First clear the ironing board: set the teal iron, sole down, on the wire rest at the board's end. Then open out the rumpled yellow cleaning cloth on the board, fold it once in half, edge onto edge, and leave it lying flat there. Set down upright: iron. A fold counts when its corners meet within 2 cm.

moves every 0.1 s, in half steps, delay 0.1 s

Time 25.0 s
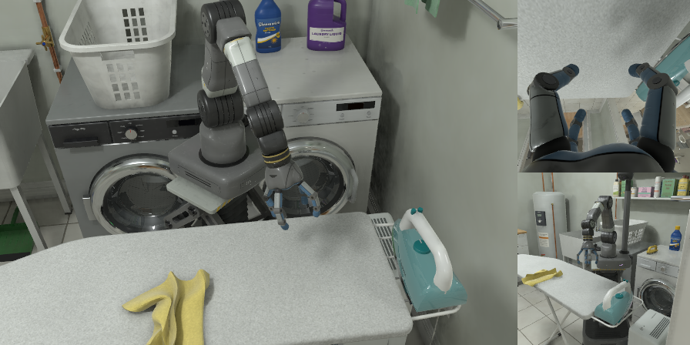C538 R512696464526593475583465456090t500448623i552500623m500552623r449500623e475612534

R446512503501538502500
R445514501503536501500
R446516498500536500500
R445516496498538497500
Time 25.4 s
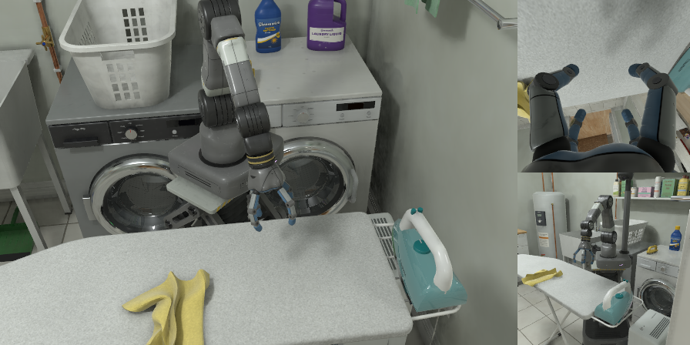C538 R500700464517594469565466432090t500448623i552500623m500552623r449500623e473611537

R445518496495538496500
R445522496495538496500
R447522495495536496500
R447522495495536496500
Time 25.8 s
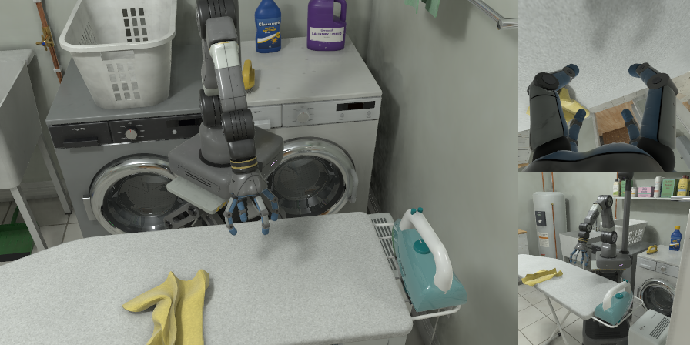C538 R488704463510592463542462417090t500448623i552500623m500552623r449500623e471611537

R447524495495538496500
R447524495495538496500
R446524494495536496500
R447524495495536496500
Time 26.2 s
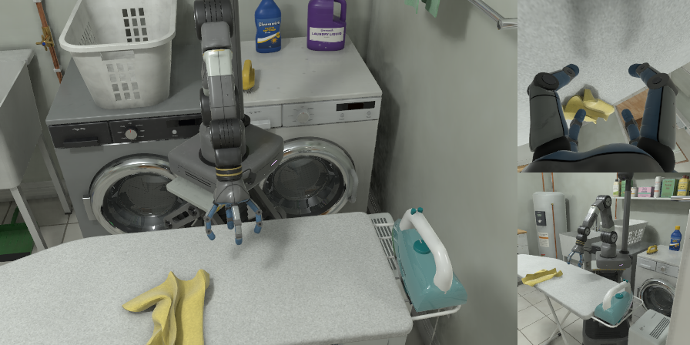C538 R477710462502591458516458411090t500448623i552500623m500552623r449500623e469611534

R447522495495536496500
R450520496495534496500
R461514496497526495500
R474506499498518497500
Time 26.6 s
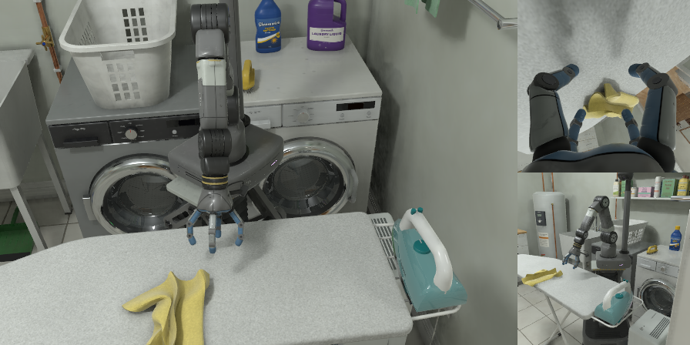C538 R467715461495589456494455411090t500448623i552500623m500552623r449500623e468612531

R486500499
hold
hold
hold
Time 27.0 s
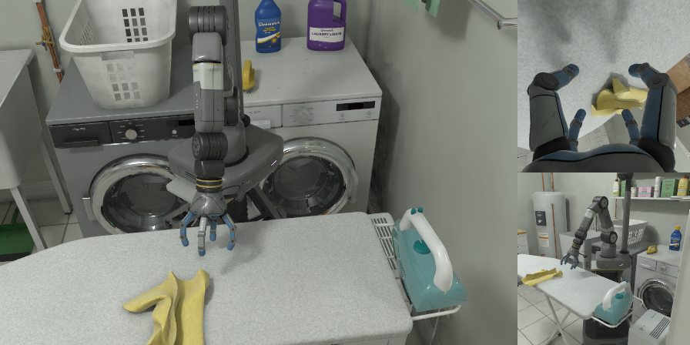C538 R463716460493589455487455412090t500448623i552500623m500552623r449500623e467613530

hold
R500498500
R502500499500502500500
hold
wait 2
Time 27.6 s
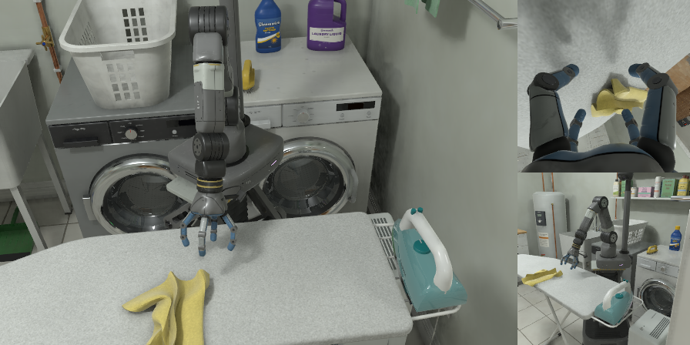C538 R464716460493589455486455412090t500448623i552500623m500552623r449500623e468613530

Rt500499500i502500500m500501500r497500500
Rt500494501i514500500m500506501r489500500
Rt500489502i527500496m500514501r472500496
Rt500482500i536500489m500518500r465500491
Rt500487499i531500486m500515499r471500489
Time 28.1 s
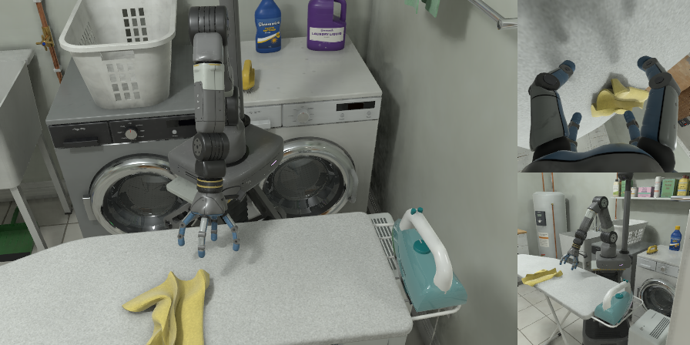C538 R464716460493589455486455412108t500439625i571500622m500561624r430500622e468613530

Rt500491498i518500489r485500492
Ri509500493r493500494
hold
Rr497500497
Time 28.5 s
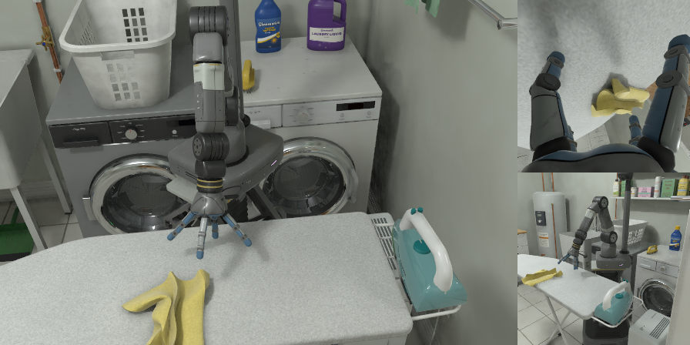C538 R464716460493589455486455412126t500427623i596500609m500573623r409500613e468613530

R499498498500496500500t500511501m500488500r495500495
R499498498498488501500t500513500
R499498498499482503500t500512500m500490500
R500498496499480503500t500507499m500490499
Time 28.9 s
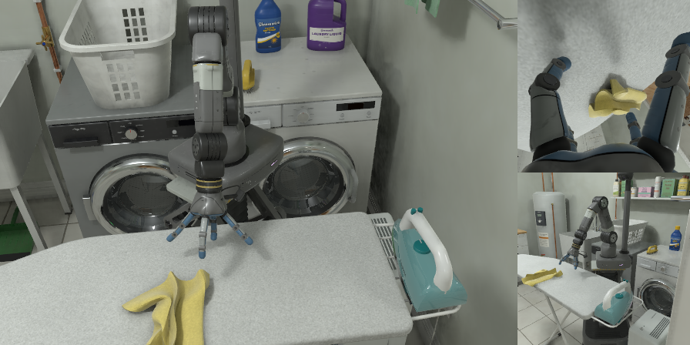C538 R464716460495589455493454411108t500440623i597500608m500561624r408500612e467613530

R499500494499478503500t500506500m500490500
R499500494497476504500t500505500m500489500
R499500494497474502500t500505500m500489500
R498500497498474501500t500506500m500489500
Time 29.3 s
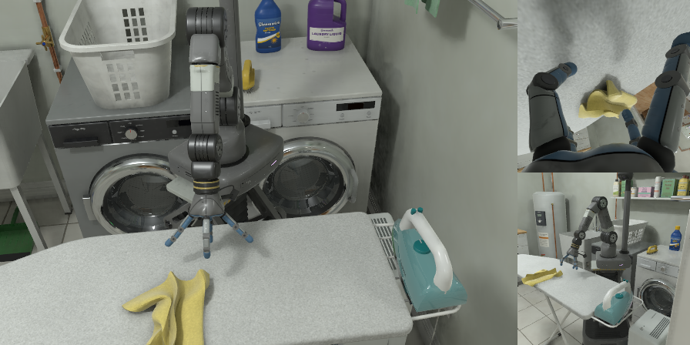C538 R464716458500588453509453412089t500446623i597500608m500549624r408500612e466613529

R499500494497472504500t500507500m500489500
R500500491496468505500t500508500m500488500
R500500491497464504500t500508500m500488500
R499500489497462504500t500507500m500488500
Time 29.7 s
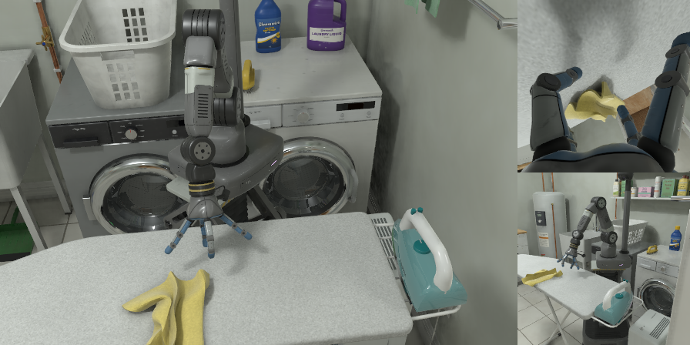C538 R464716457509588453530452417067t500456623i597500608m500536624r408500612e464614527

R500500491497464506500t500511500m500487500
R501500493497464506500t500512500m500494500
R499502494498464505500t500512500m500494500
R499504494497464504500t500512500
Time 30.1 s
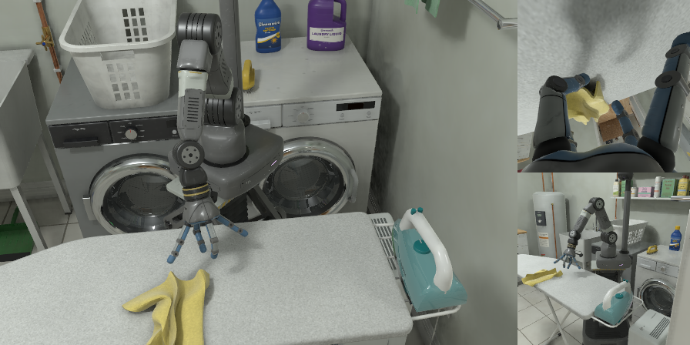C538 R464717455518588455553453430043t500469623i597500608m500526624r408500612e462615524

R498506492497468504500t500507498i499500501m500485495r497500497
R499510489497472504500t500505500m500498500r496500496
R499516487497474504500t500508497m500489495r497500497
R498524488497478504500t500501501m500505502r496500496
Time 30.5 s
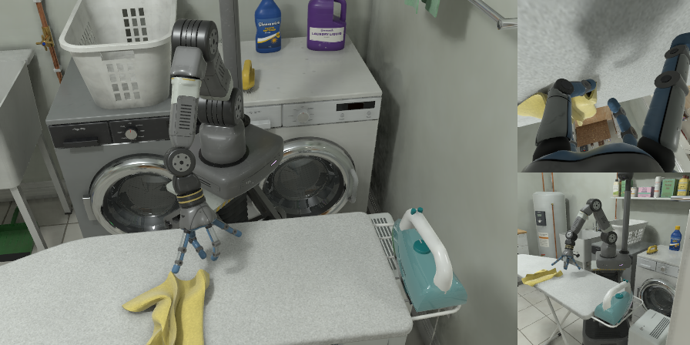C538 R464720453525587458569454445026t500478622i596500609m500518622r408500612e460618519

R498526492499482503500
R497524495499484503500i500500499
R496516497498490501500
Ri501500499m500502500
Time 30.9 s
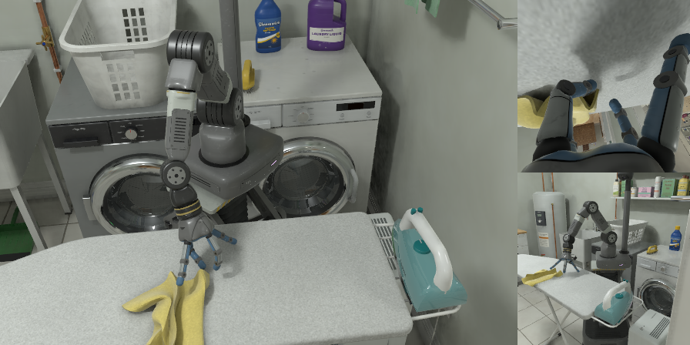C538 R464725451528588461576455453031t500477623i595500610m500521623r408500612e458621515

Ri503500497
R500498500i503500497
Ri503500497
R499498494i502500498
R499498482501500502500
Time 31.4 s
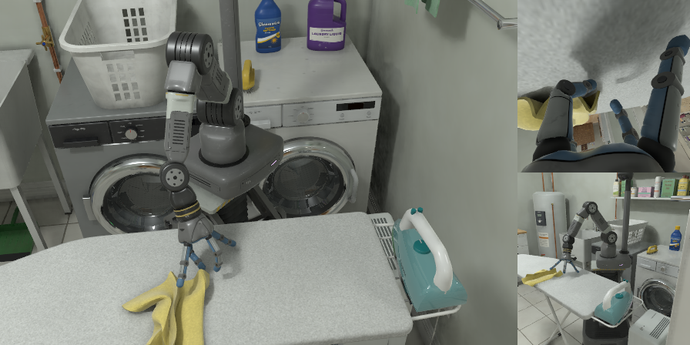C538 R464725451529587461576454453032t500477623i594500611m500523623r408500612e458622514

R500500475
R501500474i502500498
R500500475
R500500475
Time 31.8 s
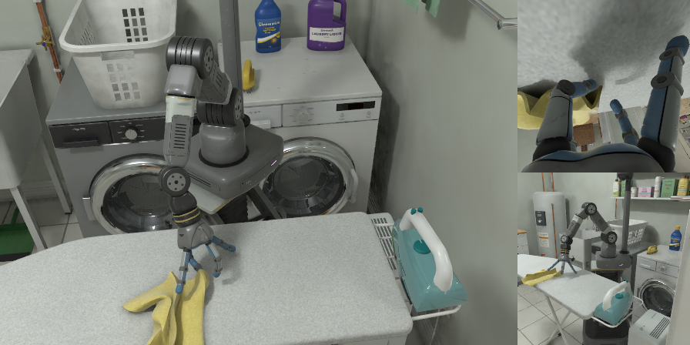C538 R464725446528588461576455453032t500477623i593500611m500523623r408500612e458624511

R499500482i502500498
R498498492
Ri502500498
Ri502500498
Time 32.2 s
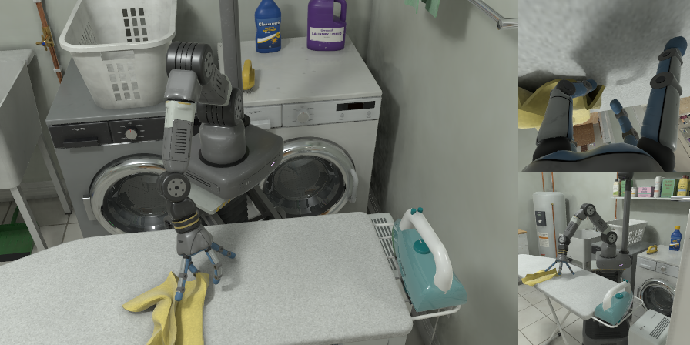C538 R464726443528588461576455453032t500477623i592500612m500523623r408500612e458625509

Rt500502500i504500496m500499500
R500498500t500506500m500495500
hold
Rt500506500m500495500
Rt500506500m500494500
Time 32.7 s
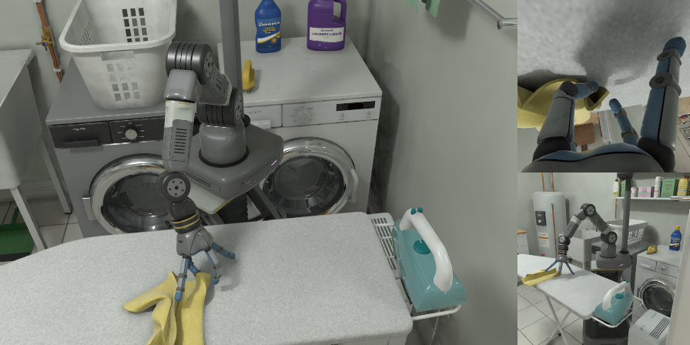C538 R464726443528588461576455453023t500482623i592500612m500519623r408500612e458625509

Rt500506500m500495500
Rt500506500m500494500
Rt500506500m500494500
Rt500506500m500494500
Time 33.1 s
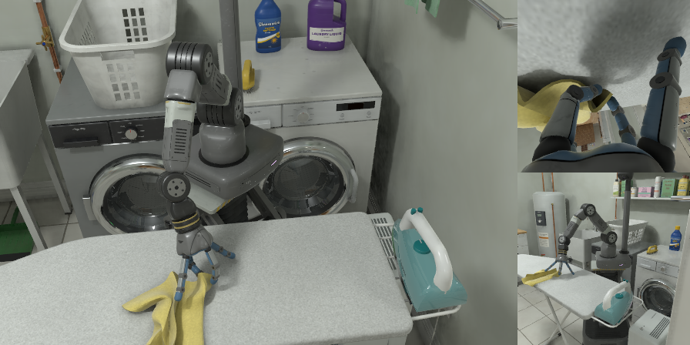C538 R464726443528588461576455453010t500490624i592500612m500513624r408500612e458625509

Rt500506500m500494500
Rt500506499m500494499
Rt500506499m500493499
Rt500507499m500491501
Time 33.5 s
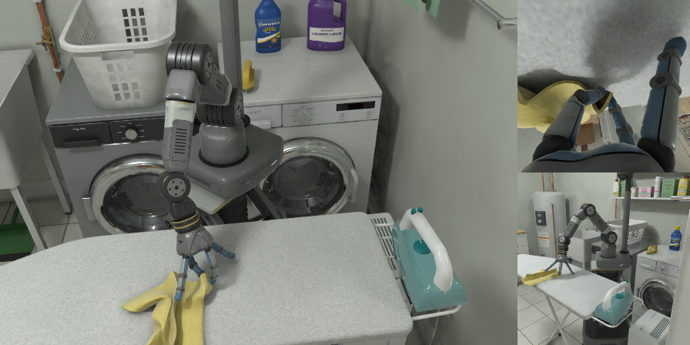C538 R464726443528588461576455453002t500494624i592500612m500510625r408500612e458625509

Rt500505498m500491499
Rt500512493i503500498m500484490r497500498
Rt500518489i499500500m500475484r501500500
Rt500520488i497500503m500473481r503500503
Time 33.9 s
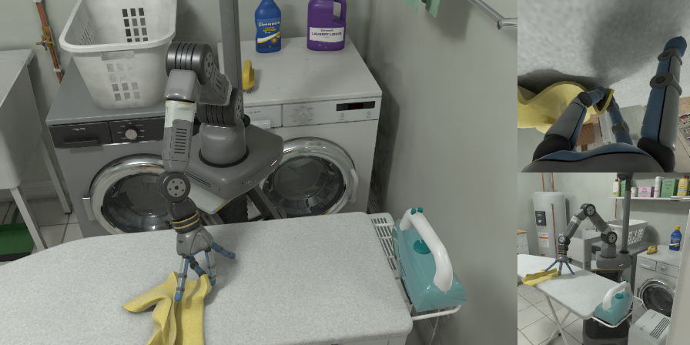C538 R464726443528588461576455453000t500495625i593500612m500508627r407500612e458625509

Ri495500504m500473483r505500504
Ri495500504r505500504
Ri494500504r506500504
R499492503501500502500r505500503
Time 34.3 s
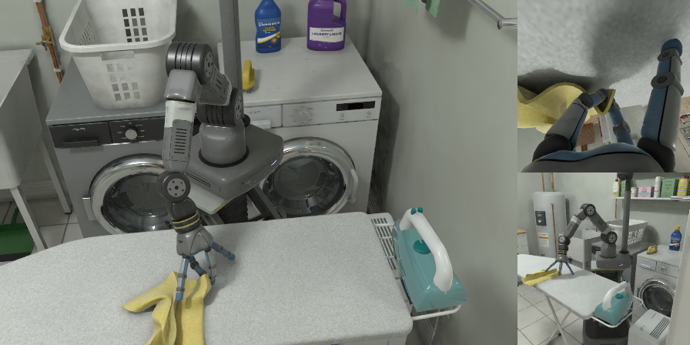C538 R464726443528588461576455453000t500498624i588500615m500507626r412500615e458625509

R499474503504500507500i496500503r504500503
R500456504506498510500i495500503r505500503
R500444504508498514500i496500502r504500502
R499440507509498516500i499500500r501500500
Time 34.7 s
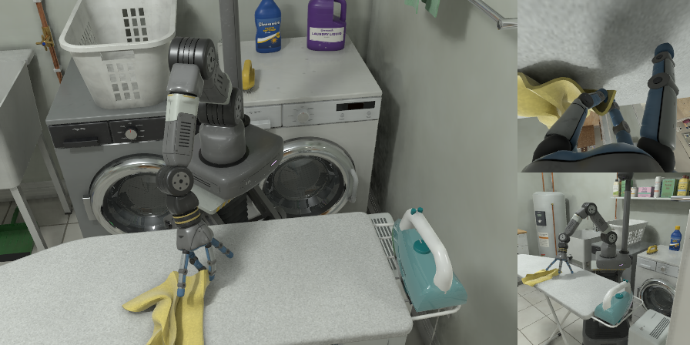C538 R464719443523590464579461453000t500498624i582500619m500507626r418500619e460621514

R496438509509498516500i499500500r501500501
R493434513508498514500i497500501r503500501
R486428519508498514500i496500502m500473482r503500501
R479420523509498516500i496500502r500500499
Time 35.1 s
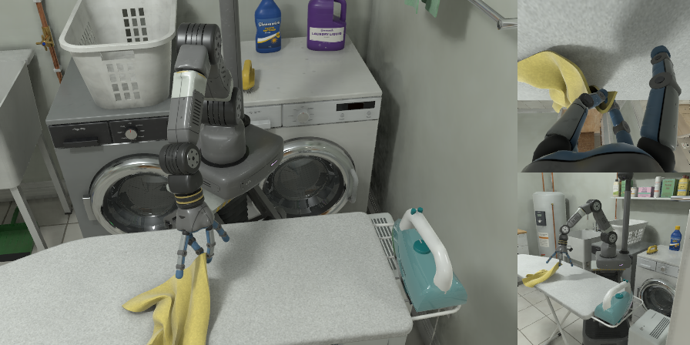C538 R463706446513594470583473452000t500499624i579500620m500508627r421500621e463616522

R474416528509498516500i497500502r502500501
R471416530511498515500r503500501
R471416530511498515500
R473416529509498516500
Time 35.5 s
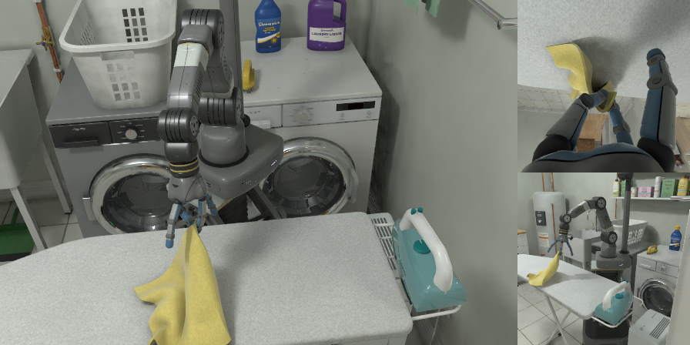C538 R458690451504597476586485451000t500499624i576500622m500508627r422500621e464613529

R473418529508498514500i500500499
R468422529507498512500i501500499
R465424531i500500499
R461422533
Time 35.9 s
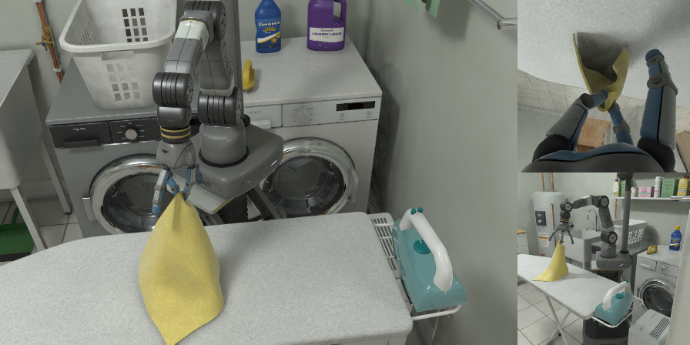C538 R450671458493598481588497452000t500500623i576500622m500508627r425500622e465611537

R460422534i499500500
R459420532
R461418533
R461420533
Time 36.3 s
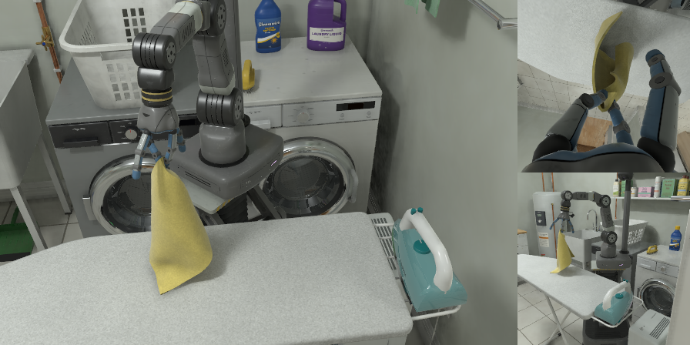C538 R441653466493598481588497452000t500500623i575500621m500508627r425500622e464610540

R462424530
R466430526
R472446520
R480464513
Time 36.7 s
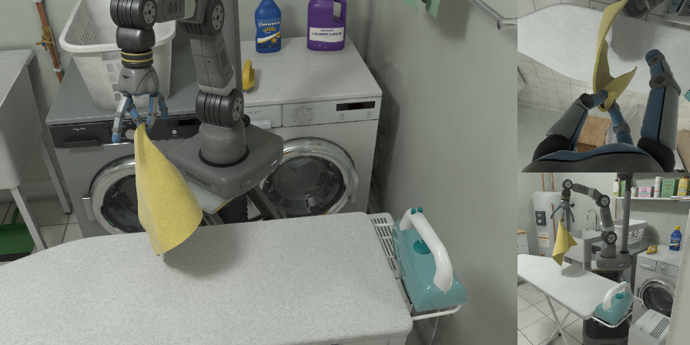C538 R434638472493598481588497452000t500500623i575500621m500508627r425500622e462611539

R490482506
hold
hold
hold
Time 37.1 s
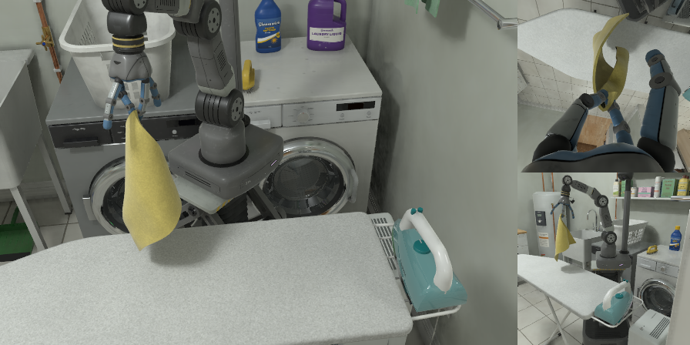C538 R432634473493598482588497452000t500500623i575500621m500508627r425500622e461611538

hold
hold
hold
hold
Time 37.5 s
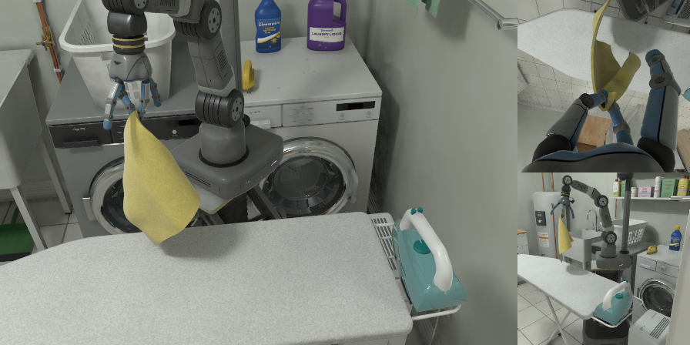C538 R432634473493598482588497452000t500500623i575500621m500508627r425500622e461611538

hold
hold
hold
hold
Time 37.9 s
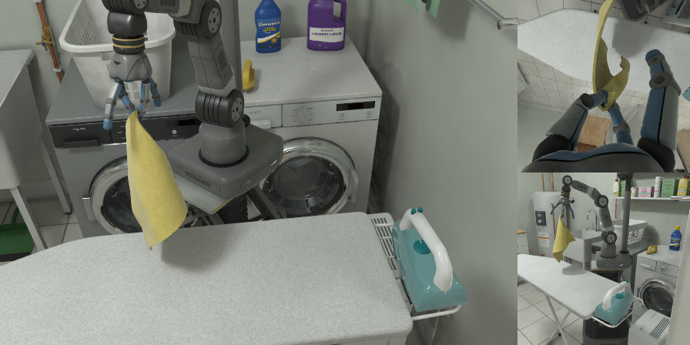C538 R432634473493598482588497452000t500500623i575500621m500508627r425500622e461611538

hold
hold
hold
hold
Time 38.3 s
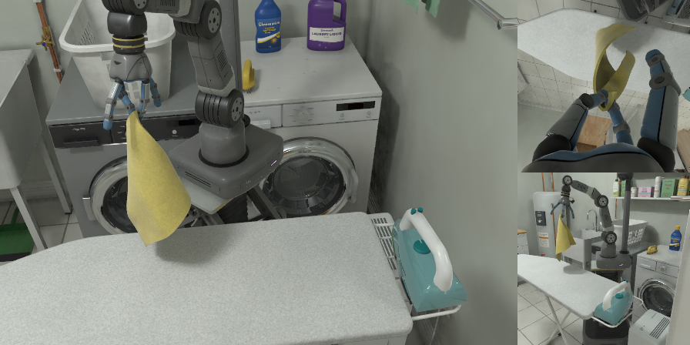C538 R432634473493598482588497452000t500500623i575500621m500508627r425500622e461611538

hold
hold
hold
hold
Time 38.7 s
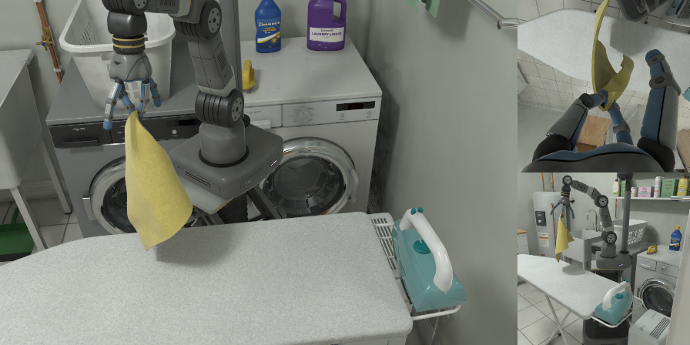C538 R432634473493598482588497452000t500500623i575500621m500508627r425500622e461611538

hold
hold
hold
hold
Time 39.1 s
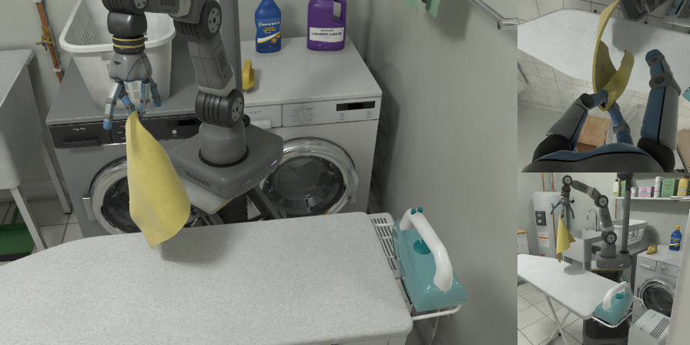C538 R432634473493598482588497452000t500500623i575500621m500508627r425500622e461611538

hold
hold
hold
hold
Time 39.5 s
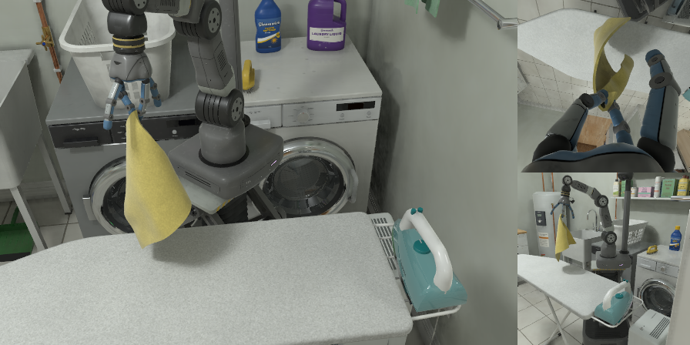C538 R432634473493598482588497452000t500500623i575500621m500508627r425500622e461611538

hold
hold
hold
hold
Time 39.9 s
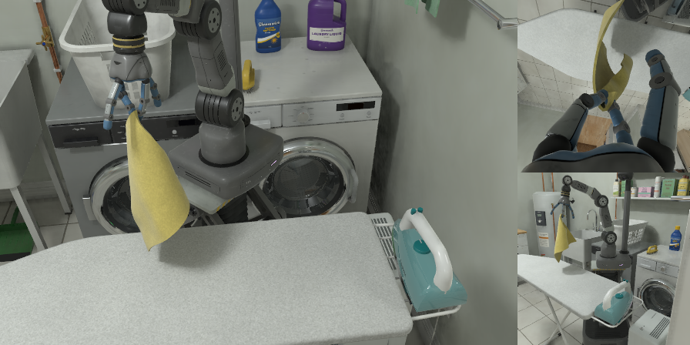C538 R432634473493598482588497452000t500500623i575500621m500508627r425500622e461611538

hold
hold
hold
hold
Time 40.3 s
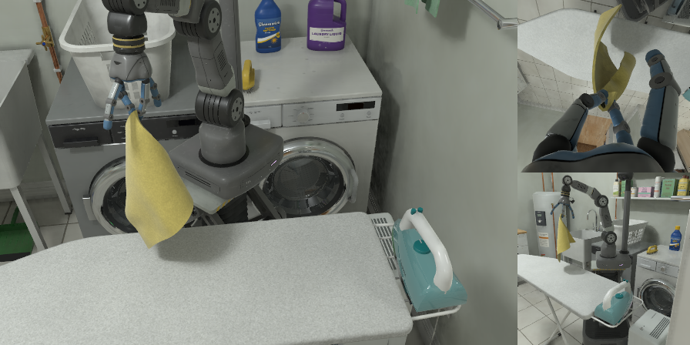C538 R432634473493598482588497452000t500500623i575500621m500508627r425500622e461611538

hold
hold
hold
hold
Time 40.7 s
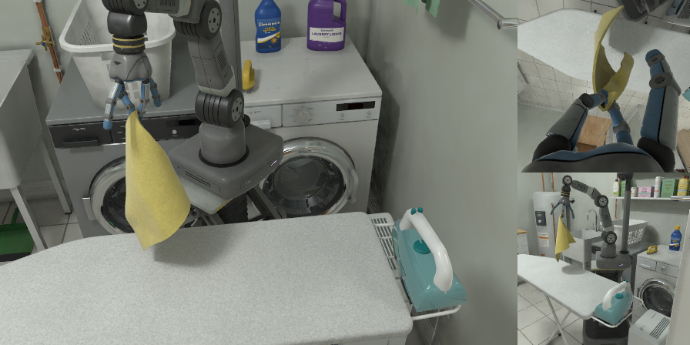C538 R432634473493598482588497452000t500500623i575500621m500508627r425500622e461611538

hold
hold
hold
hold
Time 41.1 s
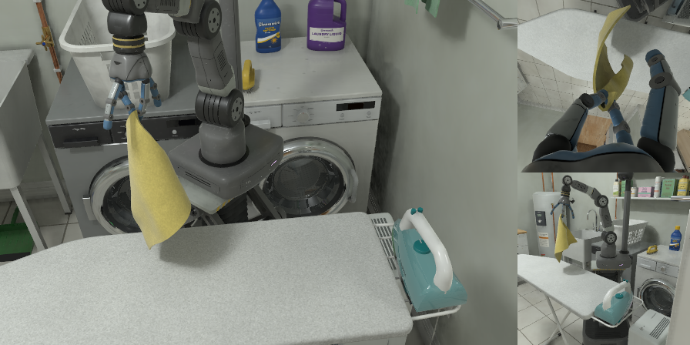C538 R432634473493598482588497452000t500500623i575500621m500508627r425500622e461611538

hold
hold
hold
hold
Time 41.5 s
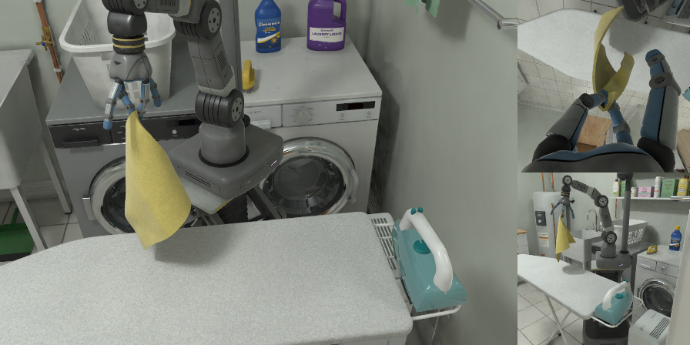C538 R432634473493598482588497452000t500500623i575500621m500508627r425500622e461611538

hold
hold
hold
hold
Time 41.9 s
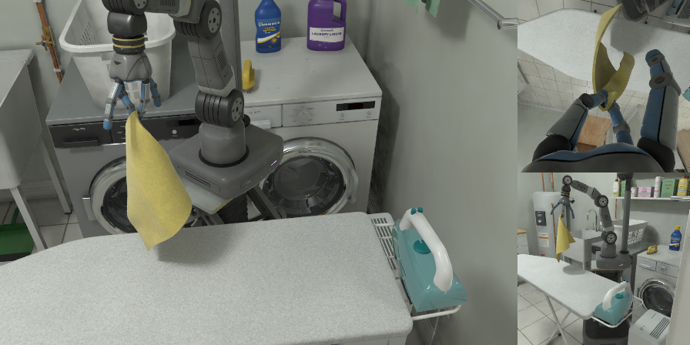C538 R432634473493598482588497452000t500500623i575500621m500508627r425500622e461611538

hold
hold
hold
hold
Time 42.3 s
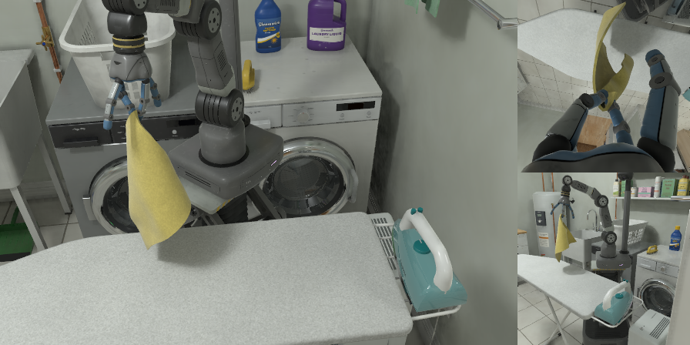C538 R432634473493598482588497452000t500500623i575500621m500508627r425500622e461611538

hold
hold
hold
hold
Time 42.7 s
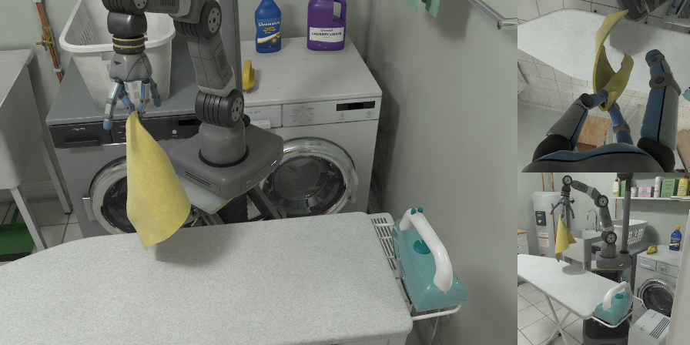C538 R432634473493598482588497452000t500500623i575500621m500508627r425500622e461611538

hold
R496500505503490501500
R493500508505480504500
R490502510503472505500
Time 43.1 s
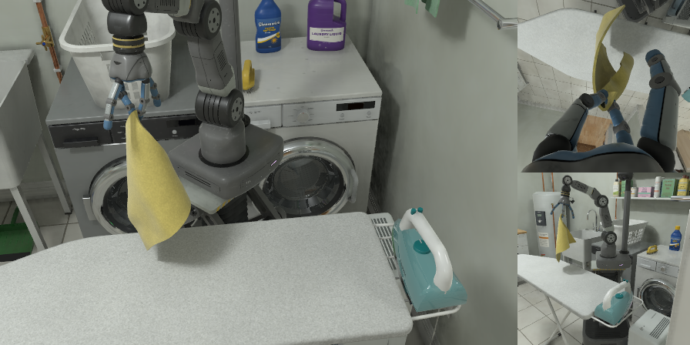C538 R432635474493598482589498454000t500500623i575500621m500508627r425500622e461611538

R489502513503466505500
R490502515504464507500
R490502515504462507500
R487502514504462507500
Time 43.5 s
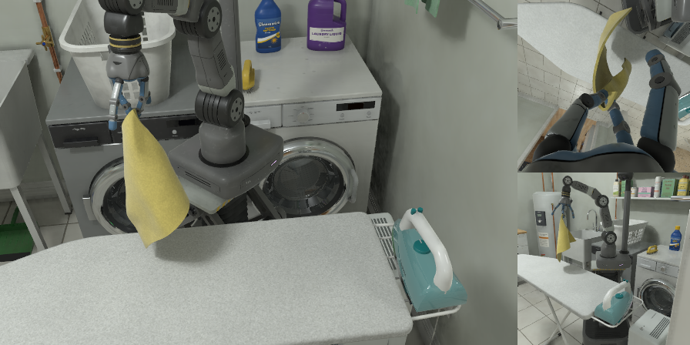C538 R430635476493598483597503477000t500500623i575500621m500508627r425500622e461611539

R486502512504464507500
R489504513506464506500
R490502515506464506500
R490502515504464507500
